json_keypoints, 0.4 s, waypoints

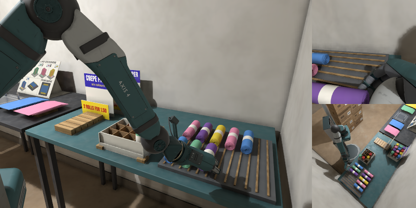R 27 -616 34, 49 -53 -69, -80 -60 -10, 33, tips 16 22 124, 21 71 125, 4 71 125. Base. Camera -407 -233 432, 85 -41 -32, -43 -90 0
{"arm": {"points": [-31.4, -552.0, 117.3, 48.3, -599.8, 36.8, 6.0, -631.5, 31.3], "thumb": [15.5, 22.4, 124.1], "index": [21.0, 70.5, 125.3], "middle": [3.9, 70.6, 125.4]}, "base": [0.0, 0.0, 0.000]}

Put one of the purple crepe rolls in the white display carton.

{"arm": {"points": [-30.9, -552.5, 143.0, 43.4, -604.4, 62.1, 12.9, -627.4, 58.0], "thumb": [16.4, 39.4, 120.0], "index": [20.8, 60.5, 123.1], "middle": [4.5, 63.9, 123.4]}}
